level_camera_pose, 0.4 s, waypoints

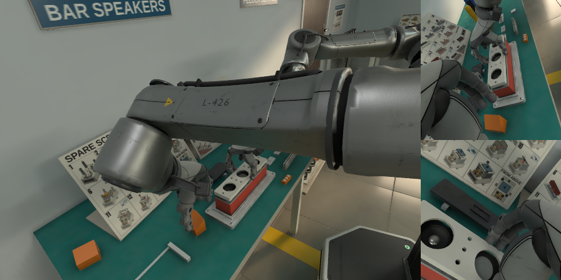R 55 472 596, 1 100 1, -76 0 65, 55, tips 13 14 134, 26 85 135, 7 85 135, -11 47 60. L -65 350 333, 0 100 0, -30 0 -95, 65, tips 12 -11 134, 26 -91 136, 7 -91 135, -11 -43 71. Base. Camera 565, -5 49 87, 99 11 0
R514618399501600501424500565055t500500500i500500500m500500500r500500500 L484587333500600500470500405065t500500500i500500500m500500500r500500500 B500500500

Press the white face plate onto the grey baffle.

R514619399501600502424499565040t501513499i499494499m500494499 L484588333500600500470500405065
